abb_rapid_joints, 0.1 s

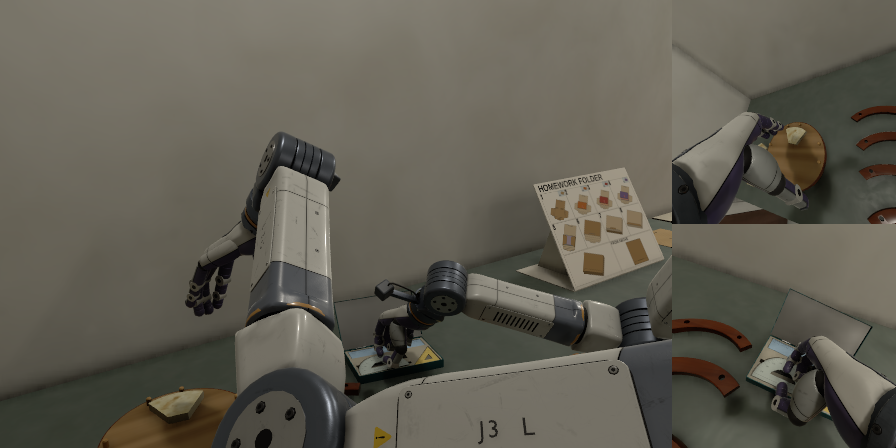R joints 14 27 -16 100 5 -74 69, 589 -299 788, 21 22 -95, 72 -69 0, 6, tips 18 31 106, 18 62 109, 6 43 71, -10 41 62, -22 40 56. L joints 67 8 -52 84 28 -97 50, 649 6 1016, 0 0 -100, -100 0 0, 96, tips 15 12 123, 21 -106 124, 4 -106 125, -13 -107 122, -28 -104 102. Torso joints 691. Base. Camera 232 476 1296, 48 -84 -26, -87 -49 -4
T_ROB_R: MoveAbsJ [14.4,27.2,-16.0,100.2,4.5,-74.5,69.4], vmax, fine, tool0;
T_ROB_R: g_MoveTo 6.4;
T_ROB_R: Set_thumb [17.8,31.3,106.1];
T_ROB_R: Set_index [18.1,62.3,108.6];
T_ROB_R: Set_middle [6.4,43.1,70.7];
T_ROB_R: Set_ring [-10.2,40.7,62.3];
T_ROB_R: Set_little [-21.6,39.9,56.1];
T_ROB_L: MoveAbsJ [66.5,8.3,-51.8,84.1,28.0,-96.7,49.8], vmax, fine, tool0;
T_ROB_L: g_MoveTo 96.0;
T_ROB_L: Set_thumb [15.0,12.0,123.1];
T_ROB_L: Set_index [21.1,-105.6,124.2];
T_ROB_L: Set_middle [4.0,-106.2,125.3];
T_ROB_L: Set_ring [-12.6,-106.9,121.5];
T_ROB_L: Set_little [-28.2,-104.4,102.2];
Set_torso [690.5];
Set_base [0.0,0.0,0.0];

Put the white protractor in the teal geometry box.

T_ROB_R: MoveAbsJ [14.5,27.3,-15.9,100.3,4.7,-74.7,69.3], vmax, fine, tool0;
T_ROB_R: Set_thumb [17.4,31.5,106.0];
T_ROB_R: Set_index [18.1,62.3,107.6];
T_ROB_R: Set_middle [6.4,43.3,72.8];
T_ROB_R: Set_ring [-10.3,39.8,64.3];
T_ROB_R: Set_little [-21.4,39.2,58.2];
Set_base [0.0,0.1,0.0];
